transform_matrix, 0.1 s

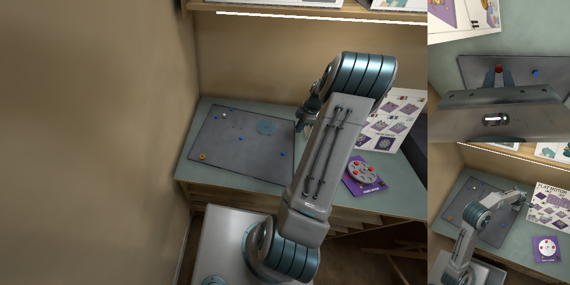R 597 -157 82, 0 0 -100, -100 3 0, 17. Base. Camera -4 163 683, 59 11 -80, 18 -98 0
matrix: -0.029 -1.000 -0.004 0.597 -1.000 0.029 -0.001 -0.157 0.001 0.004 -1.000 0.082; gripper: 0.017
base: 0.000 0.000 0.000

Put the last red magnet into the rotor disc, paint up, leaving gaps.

matrix: -0.056 -0.998 -0.004 0.583 -0.998 0.056 -0.001 -0.174 0.001 0.004 -1.000 0.087; gripper: 0.012
